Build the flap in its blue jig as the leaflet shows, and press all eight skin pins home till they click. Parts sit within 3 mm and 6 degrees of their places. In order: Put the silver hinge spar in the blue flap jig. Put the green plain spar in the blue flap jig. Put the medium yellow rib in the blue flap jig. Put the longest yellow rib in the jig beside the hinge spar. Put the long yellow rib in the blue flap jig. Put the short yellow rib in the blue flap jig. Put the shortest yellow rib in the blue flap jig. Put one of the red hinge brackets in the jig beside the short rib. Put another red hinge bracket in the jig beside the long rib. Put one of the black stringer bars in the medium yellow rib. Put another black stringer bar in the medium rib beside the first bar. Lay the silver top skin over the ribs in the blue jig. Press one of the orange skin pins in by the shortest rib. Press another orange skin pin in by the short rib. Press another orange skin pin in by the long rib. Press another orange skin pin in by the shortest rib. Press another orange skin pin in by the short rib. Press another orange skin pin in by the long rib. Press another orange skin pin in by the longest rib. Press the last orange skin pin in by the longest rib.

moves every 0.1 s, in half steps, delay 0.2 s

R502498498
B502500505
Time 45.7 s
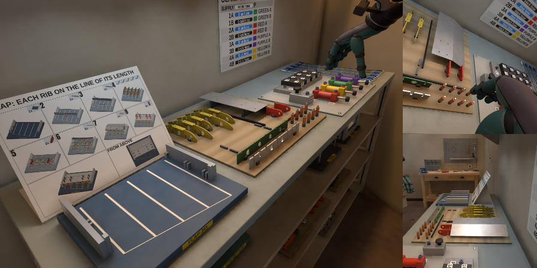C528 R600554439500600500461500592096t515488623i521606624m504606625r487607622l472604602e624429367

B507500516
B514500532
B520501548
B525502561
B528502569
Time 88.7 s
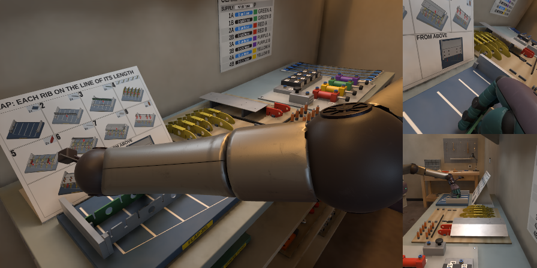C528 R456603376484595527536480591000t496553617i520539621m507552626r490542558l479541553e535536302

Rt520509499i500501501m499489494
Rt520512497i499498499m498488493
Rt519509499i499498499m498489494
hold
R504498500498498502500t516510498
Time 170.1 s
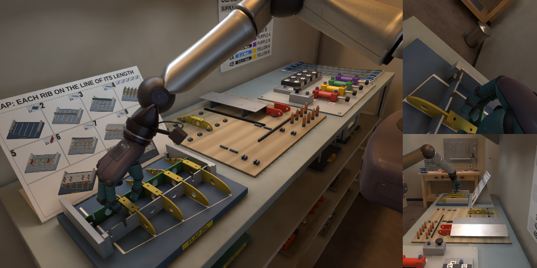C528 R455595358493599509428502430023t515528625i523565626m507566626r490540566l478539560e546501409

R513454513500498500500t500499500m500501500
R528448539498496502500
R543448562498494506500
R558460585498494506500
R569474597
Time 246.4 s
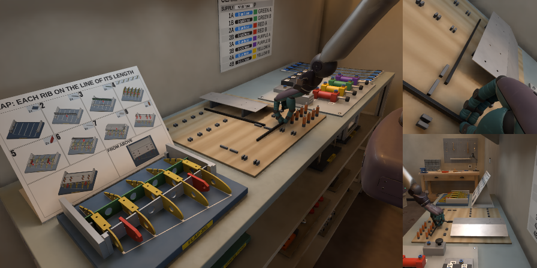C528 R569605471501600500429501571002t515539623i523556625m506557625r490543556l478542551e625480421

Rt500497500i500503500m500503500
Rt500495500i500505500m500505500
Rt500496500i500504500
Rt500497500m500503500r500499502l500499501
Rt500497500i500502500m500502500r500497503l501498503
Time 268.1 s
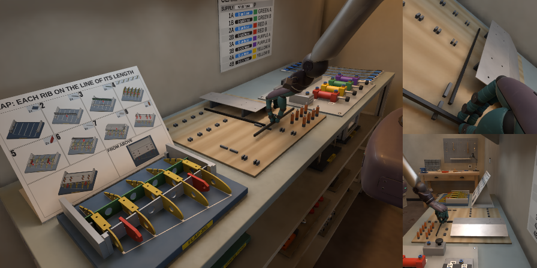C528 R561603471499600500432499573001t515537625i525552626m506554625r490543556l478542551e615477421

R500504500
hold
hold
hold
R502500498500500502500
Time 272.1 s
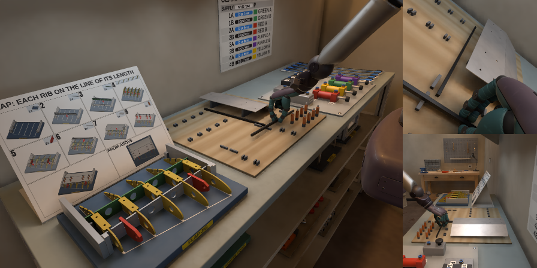C528 R565606476494600500429496570008t515535625i524557626m507559625r490540566l479539560e632487424

Rt500500499i500499499m500494499
Rt500506498i499496499m500499499
Rt501512496i499495498m499498498r500500499l500501498
Rt501517495i498493498m499496498r500500497l501500497
Rt501517495i498492497m499494497l501500497
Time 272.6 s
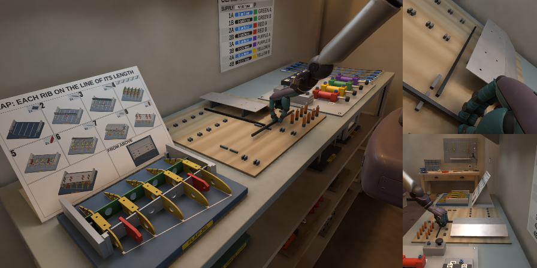C528 R565606476494600500429496570003t515536625i524554626m507555625r490540566l479539560e632487424

Rt502515495r500500497l501500497
Rr500500497
Ri498491497l500500498
R502496498r500500497l500500498
R502494496
R502488496r500501497l500501498
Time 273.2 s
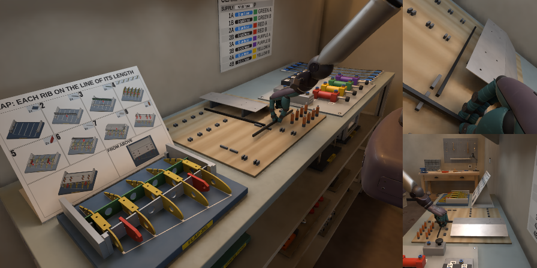C528 R565606476494600500429496570001t515538625i525554626m506555625r490540561l479539555e632487424

R500482496502500500500
R500476498504500498500
R500474498r500501499l500501499
R500476500
hold
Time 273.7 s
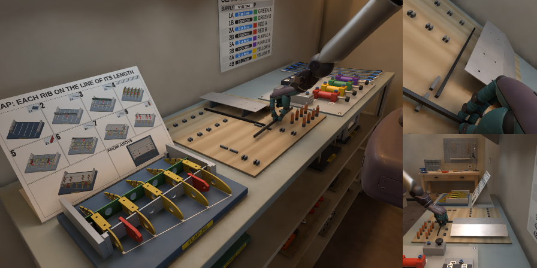C528 R565604476494600501429495570001t515538625i525553626m506555625r490541557l479540552e632485423

R502490498r500501499l500501499
hold
hold
hold
R496492492498500500500
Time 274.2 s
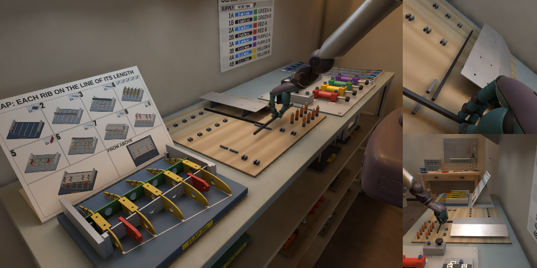C528 R565601476495600502429495570001t515538625i525553626m506555625r490542556l478542551e631483421

R489484487
R479472477496502498500
R472462469496504496500
R466456464494506496500
R460454462494506496500
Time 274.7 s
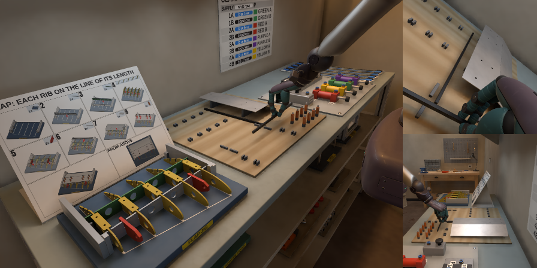C528 R563599475496600500429497570001t515538625i525553626m506555625r490542556l478542551e630481420

R454458458494506496500i497491496r499501500
R448464455
R433474445
R421484440
R413490436
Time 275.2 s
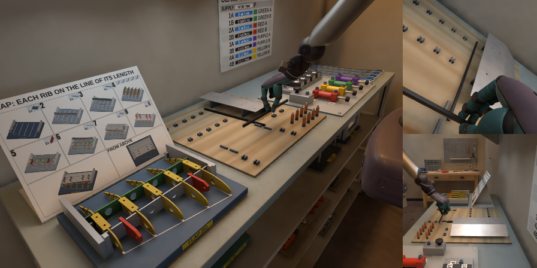C528 R555591467498600497431501573001t515538625i524553626m506555625r490543556l478542551e618470414

R409492434
R409494434
R409494432
R409496434
R407494435500500500500
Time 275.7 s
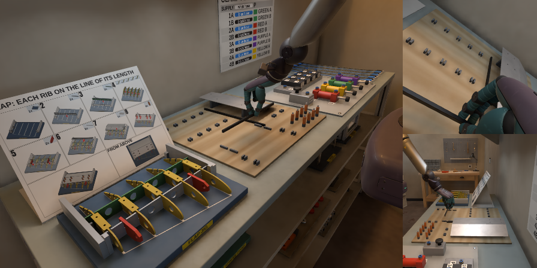C528 R538590455498600497431501573001t515538625i524553626m506555625r490543556l478542551e597464408

R407492435
R407492435
R409494436
R409496436
R409496438
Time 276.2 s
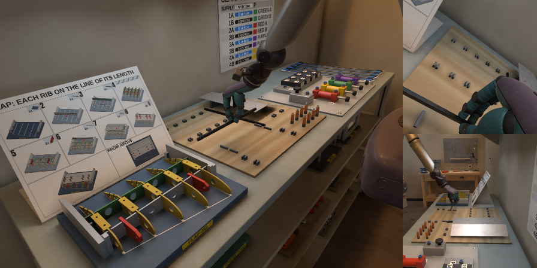C528 R519589443498600496432501573001t515538625i524553626m506555625r490543556l478542551e577462397

R409496436
R409494436
R409494434
R411492436
R413492436
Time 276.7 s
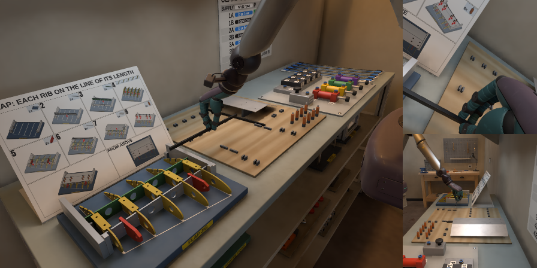C528 R501588431498600496431502573001t515538625i524553626m506555625r490543556l478542551e561463383

R419494436
R423498436
R429502433
R433502435
R435502433
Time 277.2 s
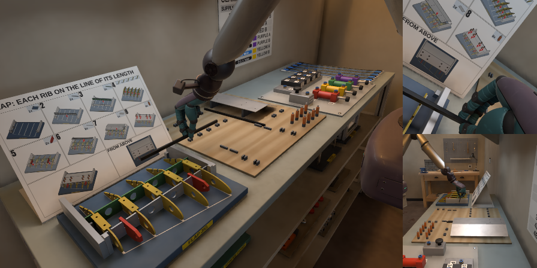C528 R484588419498600496431502573001t515538625i524553626m506555625r490543556l478542551e549467367

R437502433
R437500433
R437500433
R435498433
R437498433
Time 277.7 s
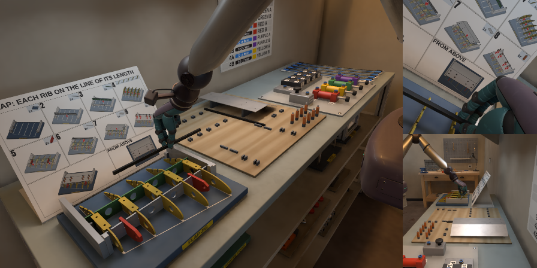C528 R471589406498600496432502573001t515538625i524553626m506555625r490543556l478542551e542473353

R439498437
R447500443
R457502450
R466504460
R476506467
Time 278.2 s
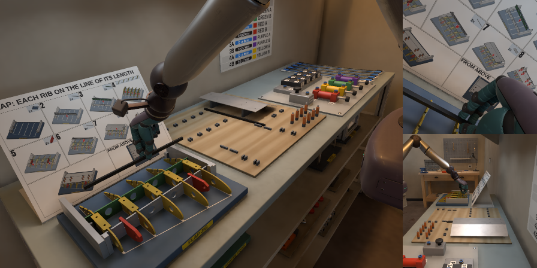C528 R458589394498600496431501573001t515538625i524553626m506555625r490543556l478542551e537479341

R483506477
R491502486
hold
hold
R502498498
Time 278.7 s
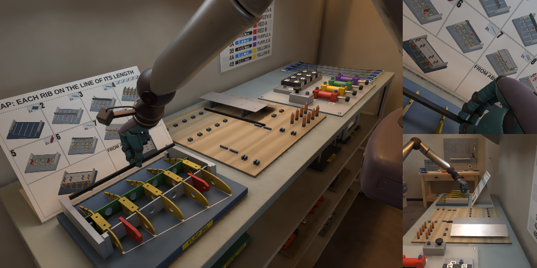C528 R454590389498600497431501573001t515538625i524553626m506555625r490543556l478542551e535483336

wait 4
R504498502
hold
hold
R504498502
R502500504
R502502506502502502500
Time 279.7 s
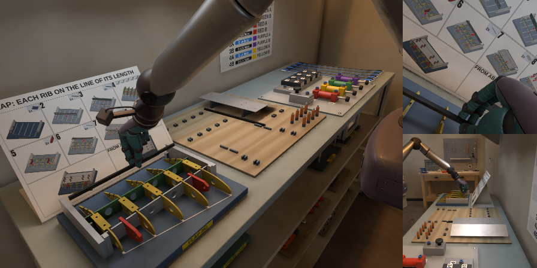C528 R454590389498600497431501573001t515538625i524553626m506555625r490543556l478542551e535483336

R502504506504502502500
R502506506
R502508506504502502500
R502508506
R502508504
R504506502
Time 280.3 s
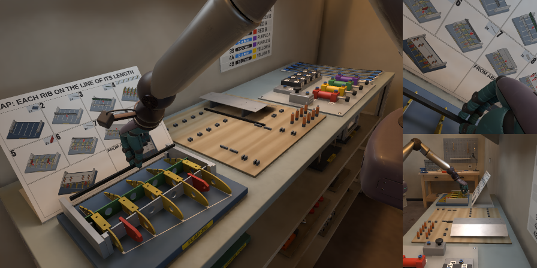C528 R454591390498600498432500573001t515538625i524553626m506555625r490543556l478542551e535485335

R504504500500500500500
R504502500
hold
Rt502514495i497490496
hold
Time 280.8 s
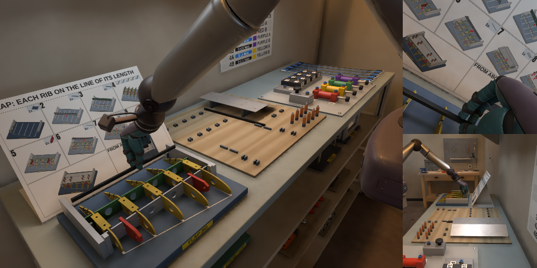C528 R454593390497600499432499574001t515538625i524553626m506555625r490543556l478542551e534486334

hold
R502498500
hold
R500500498
R502502498
R502504498
R502504500
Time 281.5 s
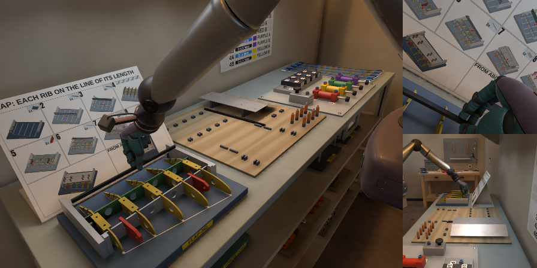C528 R453593390497600499432499574001t514538625i523553626m506555625r490543556l478542551e534487334

R502506500
R502508500
R504512500
R504514500
R504514502
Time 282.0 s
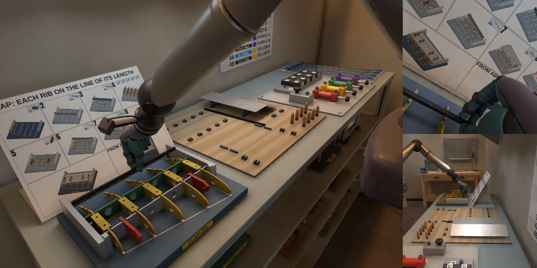C528 R453594390497600499432499574001t514538625i523553626m506555625r490543556l478542551e533488334

R502512500
R502510500
R502510500
hold
hold
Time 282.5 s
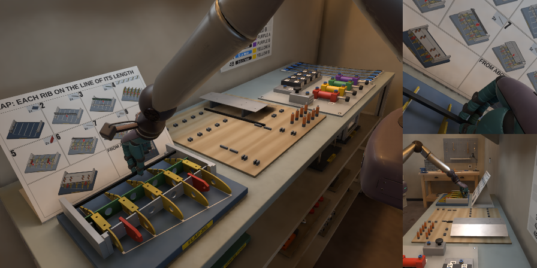C528 R453597390497600499433499574001t514538625i523553626m506555625r490543556l478542551e532489334

hold
hold
R502500502498498498500
R502502502496498496500
R500502502
R502504500
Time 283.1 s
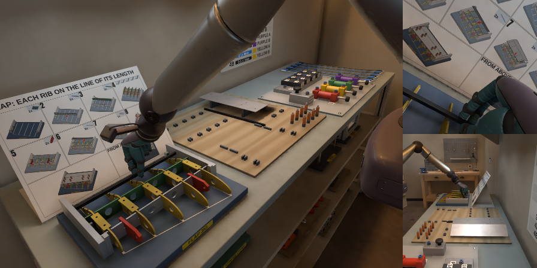C528 R453598390497600499432499574001t514538625i523553626m506555625r490543556l478542551e532490334

R502504500
R504506500
R504504500500500500500
hold
hold
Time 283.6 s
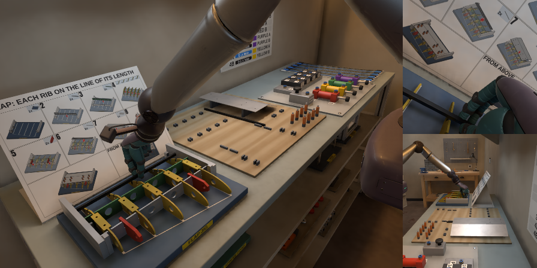C528 R453600390499600497432502573001t514538625i523553626m506555625r490543556l478542551e531490336

R506500498
hold
hold
hold
R502500500
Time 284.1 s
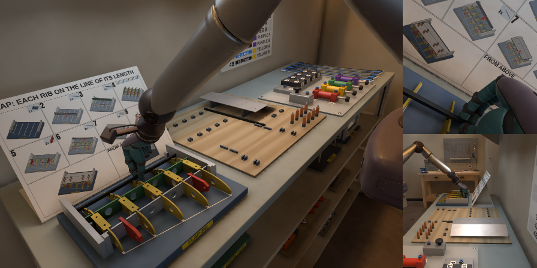C528 R454600390499600497432502573001t515538625i523553626m506555625r490543556l478542551e531490336

R502502500
hold
R502504500
hold
hold
R502500502
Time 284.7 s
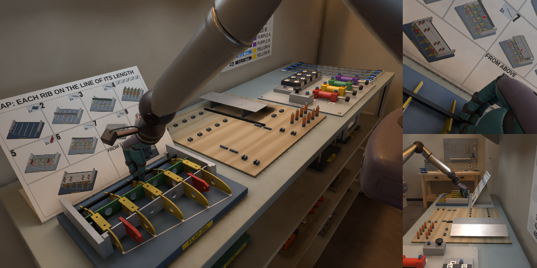C528 R454601390499600497432502573001t514538625i523553626m506555625r490543556l478542551e531491336

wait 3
R502500500
Rt501511497i499493497m500496498
R502502500t500504499i500498499m500498499
Rt500499500i500501500m500501500
Rt500497500i500503500m500503500
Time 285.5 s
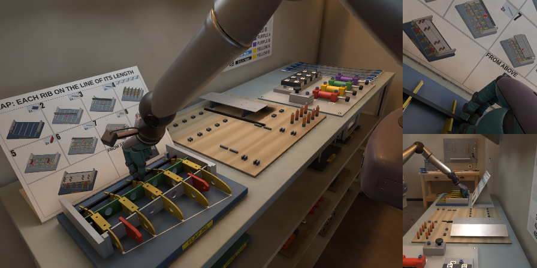C528 R453602390499600497432502573001t514538625i523553626m506555625r490543556l478542551e530491336

Rt500495500i500505500m500505500
Rt501495499i500507500m500506500r500498503l500498504
Rt501498499m500503500r501497504l500499503
Ri500502500r500498506l501498505
Rt500501500l501500503
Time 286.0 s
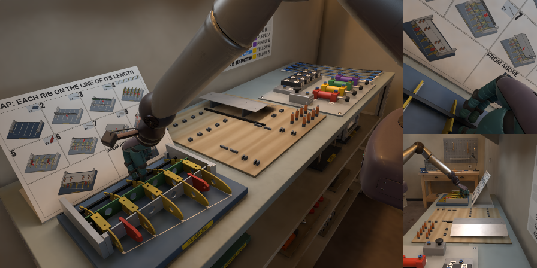C528 R453602390499600497432502573010t514533625i524557626m506559625r490543556l478542551e530491336

Rl500500503
Rr500500502l500500502
Rr500500502
Rr500500502l500500501
Rr500500502l500500501
hold
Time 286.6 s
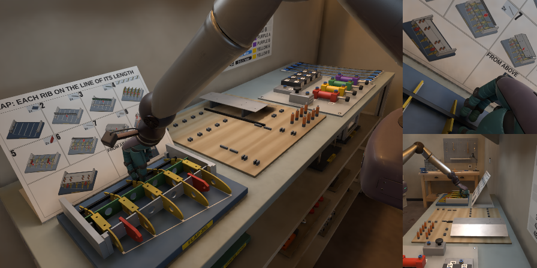C528 R453602390499600497432502573013t515532624i524561626m506561625r490540565l478540558e530491336

R504496500l501499501
R504490500
R502482500t500499500i500501500m500501500
R504470502
R504460502t500497500i500503500m500503500
R508446504i500503500
R516436505t500496500i500504500m500504500
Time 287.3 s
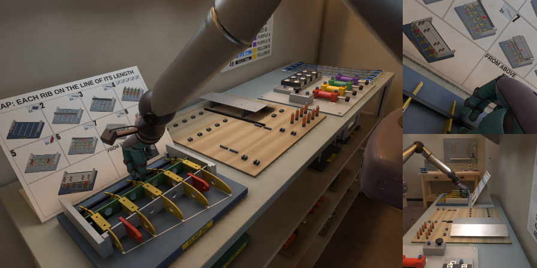C528 R453600390499600497432502573015t515532624i524561626m506562625r490540566l479539559e531490336

R537436518502494500500
R558444533504486500500t500496500i500504500m500504500
R585458552506476502500
R603470565508470502500t500497500i500503500m500503500
R612478571510466502500
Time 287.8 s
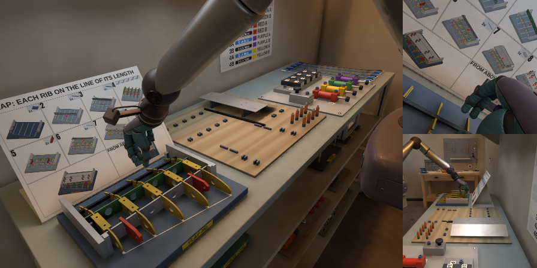C528 R458589392499600498430501572025t515527624i524567626m506567625r490540566l479539559e537481338

R612482569510464502500
R601488565510460504500
R591494564512456503500t500499500i500501500m500501500
R581500562512454503500
R577502560512454503500t500498500i500501500
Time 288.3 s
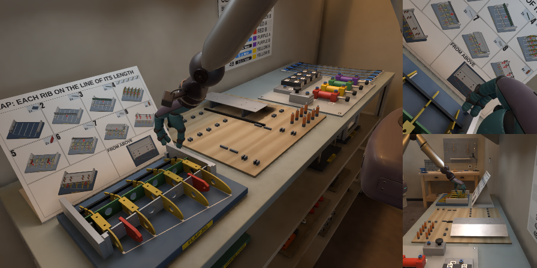C528 R477585405498600504416496555030t515524624i524570626m506570625r490540566l479539559e549466360

R575502560512454503500
R575502560512454503500i500501500m500501500
R575504562512454503500e611514639
R575506562512454503500e623526638
R571506563510456504500e635538634
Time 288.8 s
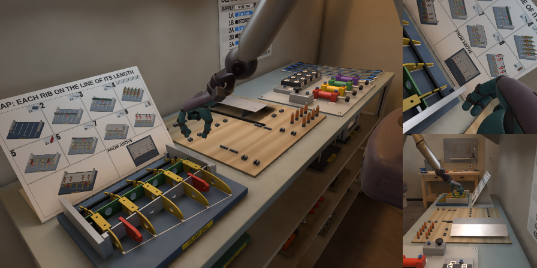C528 R492586417495599512404492526033t514522624i524571626m506571625r490540566l479539559e566462388

R567504559510458504500e651554635
R562510549508462504500t501499500i500501500m500501500e677590645
R552506545508468504500e706636652
R546500546508474504500e715672638
R540490548510478506500t500499500e697680604
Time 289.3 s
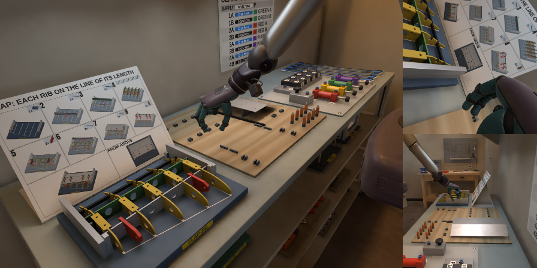C528 R505588428489598516401490496034t515522624i524572626m506572625r490540566l479539559e591470413

R547490552510474506500e676686571
R555496553510466506500i500501500m500501500e656688542
R565502559512458503500e637684519
R571504559512454505500t500499500
R575502560512452505500
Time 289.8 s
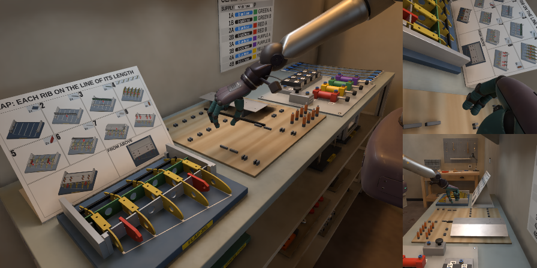C528 R514588437484597520403489477036t515521624i524573626m506573625r490540566l479539559e628502433

R575504562512452505500i500501500
R573504564514452503500
R571504567514452503500e533578484
R569506567512456501500e517562489
R565508567510464502500
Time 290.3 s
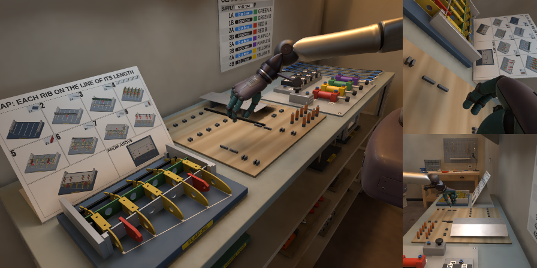C528 R528589450475594522415489448038t515520624i524574626m506573625r490540566l479539559e647530431

R561514569508476502500
R556522571504486500500
R550526572
R542528570e490524502
R529532557
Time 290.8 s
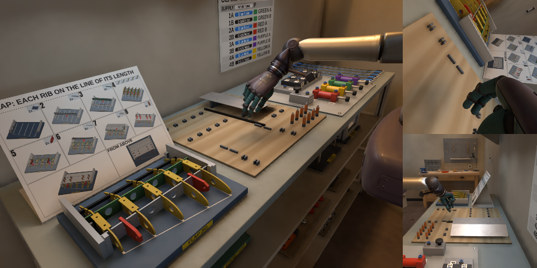C528 R541591463469592521429492430038t515520624i524574626m506573625r490540566l479539559e649540429

R516534541
R503532526
R497526516
R494516508
hold
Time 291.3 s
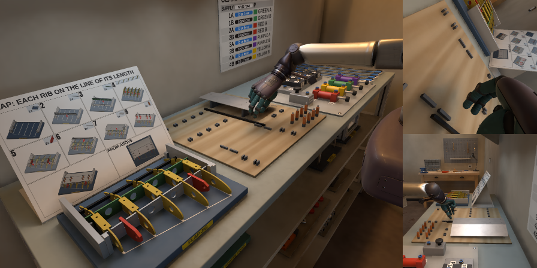C528 R546598474469593521430492429038t515520624i524574626m506573625r490540566l479539559e647544430

R500502500
hold
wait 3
R498498496
hold
hold
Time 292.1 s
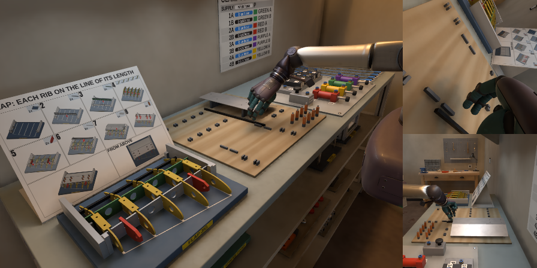C528 R546600476469593521430493429038t515520624i524574626m506573625r490540566l479539559e646545431

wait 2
R500502498
R498506498
R496510498
R494514500
R494514502
